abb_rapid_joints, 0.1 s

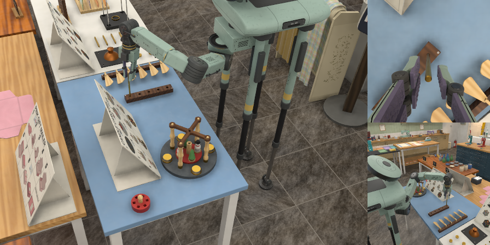R joints -48 113 73 104 71 101 79, 690 -53 155, 11 8 -99, 65 -76 0, 24. Torso joints 616. Base. Camera 1093 1553 1430, -29 -66 -70, -93 38 2
MoveAbsJ [-48.3,112.7,73.0,104.4,71.2,100.8,79.0], vmax, fine, tool0;
g_MoveTo 24.2;
Set_torso [616.4];
Set_base [0.0,0.0,0.0];

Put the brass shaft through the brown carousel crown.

MoveAbsJ [-48.5,111.8,74.0,105.6,72.1,99.8,78.5], vmax, fine, tool0;
Set_base [-0.1,0.1,0.0];
